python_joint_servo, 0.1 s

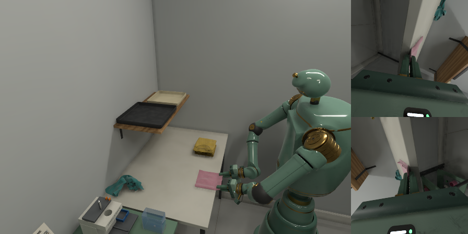R joints 54 9 -124 78 8 -100 70, 466 -53 10, 94 1 -33, -33 0 -94, 4. L joints 49 20 -114 83 -15 -83 60, 464 70 9, 93 -17 -33, 33 0 94, 5. Torso joints 392. Base. Camera 374 1133 1010, 29 -85 -43, -95 -31 -3
right.servo_j([0.940, 0.156, -2.158, 1.354, 0.136, -1.743, 1.223])
right.gripper.move(0.004)
left.servo_j([0.849, 0.352, -1.994, 1.445, -0.260, -1.456, 1.051])
left.gripper.move(0.005)
torso.move(0.392)
base.move(0.000, 0.000, 0.000)

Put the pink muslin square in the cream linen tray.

right.servo_j([0.956, 0.166, -2.150, 1.385, 0.156, -1.739, 1.202])
right.gripper.move(0.005)
left.servo_j([0.860, 0.363, -1.988, 1.472, -0.242, -1.451, 1.032])
